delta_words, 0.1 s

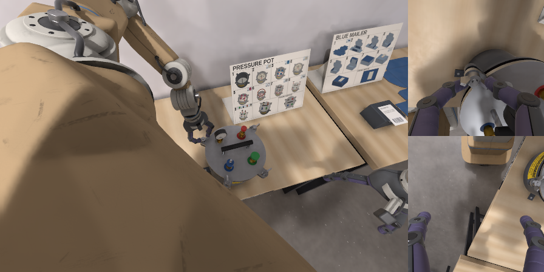R 368 455 76, 0 100 0, -57 0 82, 126, tips 0 -74 146, 0 74 147. L -5 620 350, 23 97 -2, 85 -19 49, 23, tips 0 21 146, 0 -19 146. Base. Head 55 60. Camera 794, 0 87 50, 100 0 0

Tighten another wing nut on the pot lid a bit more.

R right 0 L down 1 away 2 tipaway 1 cw 4 close 15t500486495i500519493 B500500500
